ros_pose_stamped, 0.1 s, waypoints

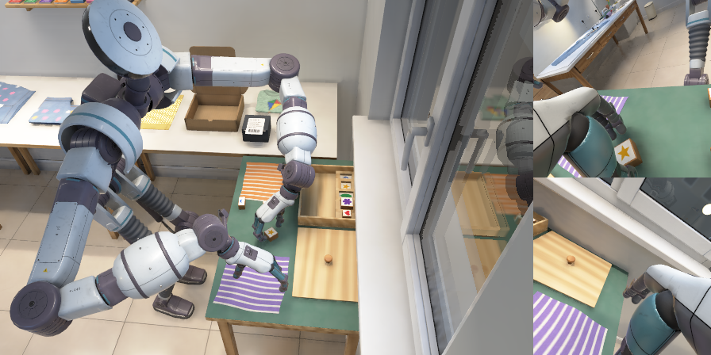R 603 -380 159, 0 0 -100, 100 0 0, 119, tips 21 -13 152, 30 130 154, 6 130 155. L 566 -107 46, 0 0 -100, 65 76 0, 55, tips 22 -20 153, 30 -95 155, 6 -96 155. Camera 837 -1026 1270, -20 68 -71, 97 23 -5
right_pose: {position: {x: 0.6026, y: -0.3802, z: 0.1587}, orientation: {x: -0.707, y: -0.707, z: 0.000, w: 0.000}}
right_gripper: {position: 0.1190}
right_thumb: {thumb_x: 0.0213, thumb_y: -0.0135, thumb_z: 0.1519}
right_index: {index_x: 0.0300, index_y: 0.1296, index_z: 0.1536}
right_middle: {middle_x: 0.0057, middle_y: 0.1303, middle_z: 0.1545}
left_pose: {position: {x: 0.5656, y: -0.1075, z: 0.0460}, orientation: {x: -0.345, y: -0.939, z: -0.001, w: 0.002}}
left_gripper: {position: 0.0546}
left_thumb: {thumb_x: 0.0215, thumb_y: -0.0205, thumb_z: 0.1531}
left_index: {index_x: 0.0301, index_y: -0.0953, index_z: 0.1548}
left_middle: {middle_x: 0.0058, middle_y: -0.0956, middle_z: 0.1549}

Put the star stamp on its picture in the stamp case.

right_pose: {position: {x: 0.6027, y: -0.3800, z: 0.1592}, orientation: {x: -0.707, y: -0.707, z: 0.000, w: 0.000}}
left_pose: {position: {x: 0.5651, y: -0.1075, z: 0.0314}, orientation: {x: -0.344, y: -0.939, z: -0.002, w: 0.001}}
left_thumb: {thumb_x: 0.0216, thumb_y: -0.0199, thumb_z: 0.1532}
left_index: {index_x: 0.0301, index_y: -0.0954, index_z: 0.1548}
